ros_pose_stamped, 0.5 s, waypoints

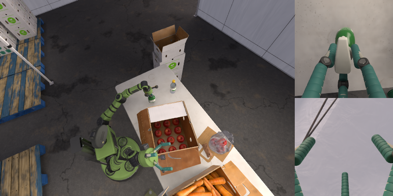R 461 -396 814, 64 -30 71, 66 69 -30, 102. L 626 286 173, 23 2 -97, 37 -93 6, 30. Camera 410 -477 1455, 11 50 -86, 92 -37 -10
right_pose: {position: {x: 0.4610, y: -0.3956, z: 0.8140}, orientation: {x: 0.001, y: 0.382, z: -0.393, w: 0.837}}
right_gripper: {position: 0.1019}
left_pose: {position: {x: 0.6256, y: 0.2861, z: 0.1732}, orientation: {x: 0.975, y: 0.190, z: 0.114, w: 0.010}}
left_gripper: {position: 0.0304}

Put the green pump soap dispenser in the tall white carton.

right_pose: {position: {x: 0.4605, y: -0.3960, z: 0.8141}, orientation: {x: 0.001, y: 0.382, z: -0.393, w: 0.837}}
right_gripper: {position: 0.1020}
left_pose: {position: {x: 0.6705, y: 0.2631, z: 0.1574}, orientation: {x: 0.970, y: 0.066, z: 0.227, w: -0.058}}
left_gripper: {position: 0.0000}
